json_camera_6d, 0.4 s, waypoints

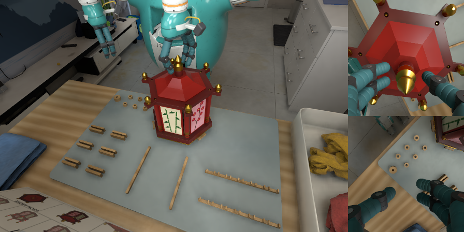R -232 -229 622, 8 69 72, 50 60 -63, 30, tips 0 -24 145, 12 23 146, -12 23 147. L 13 -153 526, 6 67 74, -69 57 -45, 46, tips 0 32 146, 12 -31 147, -12 -31 146. Base. Camera 1340, -7 -67 -74
{"right": {"position": [-0.232, -0.229, 0.622], "rotation": [0.863, -0.405, 0.300, 0.499, 0.597, -0.628], "gripper": 0.030, "thumb": [0.000, -0.024, 0.145], "index": [0.012, 0.023, 0.146], "middle": [-0.012, 0.023, 0.147]}, "left": {"position": [0.013, -0.153, 0.526], "rotation": [0.720, 0.483, -0.499, -0.691, 0.566, -0.450], "gripper": 0.046, "thumb": [0.000, 0.032, 0.146], "index": [0.012, -0.031, 0.147], "middle": [-0.012, -0.031, 0.146]}, "base": [0.000, 0.000, 0.000]}

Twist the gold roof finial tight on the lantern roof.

{"right": {"position": [-0.232, -0.229, 0.622], "rotation": [0.863, -0.405, 0.301, 0.499, 0.597, -0.629], "gripper": 0.030, "thumb": [0.000, -0.023, 0.145], "index": [0.012, 0.023, 0.146], "middle": [-0.012, 0.024, 0.147]}, "left": {"position": [0.013, -0.154, 0.526], "rotation": [0.990, -0.136, 0.041, 0.128, 0.733, -0.668], "gripper": 0.046, "thumb": [0.000, 0.033, 0.146], "index": [0.012, -0.031, 0.147], "middle": [-0.012, -0.031, 0.146]}, "base": [0.000, 0.000, 0.000]}
